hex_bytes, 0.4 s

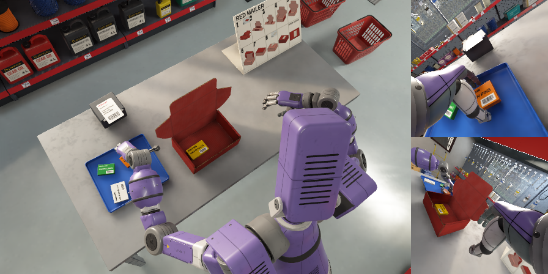R 336 1023 622, -33 94 11, -89 -34 29, 58, tips 15 11 125, 21 83 125, 4 83 125, -13 84 122. L -253 1214 485, -3 100 2, 72 4 -69, 73, tips 15 -3 125, 21 -90 125, 4 -91 125, -12 -92 122. Base. Camera 1235, 5 90 43, 100 -6 0

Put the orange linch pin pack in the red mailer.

8008008008008008006668008008008008008008008008008008008008008008008008008007CA80075F8008008AB8008008AE80080089E800800800800
